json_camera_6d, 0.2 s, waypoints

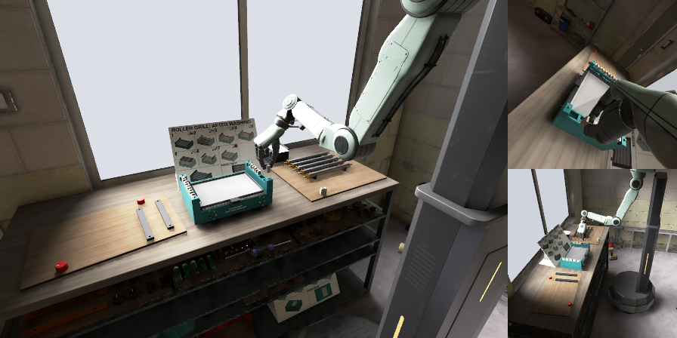R 56 -18 1111, 2 90 44, -93 18 -32, 0, tips 20 43 149, 22 71 150, 8 53 79, -13 50 70. Base. Camera 633, -1 -90 -44
{"arm": {"position": [0.056, -0.018, 1.111], "rotation": [0.368, 0.408, -0.836, -0.930, 0.179, -0.322], "gripper": 0.000, "thumb": [0.020, 0.043, 0.149], "index": [0.022, 0.071, 0.150], "middle": [0.008, 0.053, 0.079], "ring": [-0.013, 0.050, 0.070]}, "base": [0.000, 0.000, 0.000]}

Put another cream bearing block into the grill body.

{"arm": {"position": [0.039, -0.011, 1.108], "rotation": [0.376, 0.404, -0.834, -0.927, 0.175, -0.333], "gripper": 0.000, "thumb": [0.021, 0.047, 0.147], "index": [0.022, 0.067, 0.148], "middle": [0.008, 0.053, 0.079], "ring": [-0.013, 0.050, 0.070]}, "base": [0.000, 0.000, 0.000]}
